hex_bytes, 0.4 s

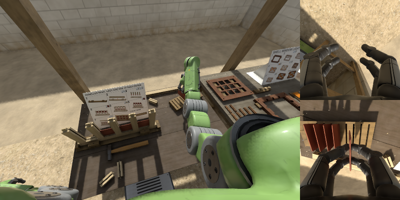R 271 636 582, 4 100 3, -84 5 -54, 0, tips 19 -6 146, 18 8 146, -18 7 146, -18 -7 145. L -721 785 -40, -15 99 1, -85 -13 51, 50, tips 18 33 147, 18 -33 146, -18 -33 146, -18 33 147. Base. Head -14 53. Camera 1540, 0 80 61, 100 0 0

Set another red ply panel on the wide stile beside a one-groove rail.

54BAD14827FD80265BFFF8008008008008008008008008008008008008008008008008008009A7800800800800800800800800800800800800800800800800800
